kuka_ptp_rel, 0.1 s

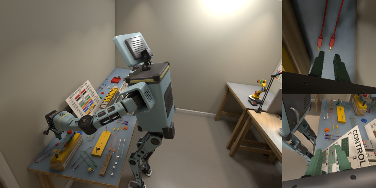R joints 3 74 18 131 129 -79 99, 272 -258 307, -16 79 -59, 91 35 23, 30. L joints 74 44 -58 56 69 -81 -93, 572 447 69, 4 -5 -100, 98 -17 4, 22. Torso joints 475. Base. Camera -261 1066 995, 27 -83 -49, -93 -35 8

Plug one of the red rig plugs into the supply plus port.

R: PTP_REL {A1 -0.05, A2 -0.05, A3 0.08, A4 0.03, A5 -0.02, A6 -0.04, A7 0.03}
L: PTP_REL {A1 -0.35, A2 -1.29, A3 -0.02, A4 -2.72, A5 -0.27, A6 1.37, A7 -1.15}
L: GRIP(20.3)
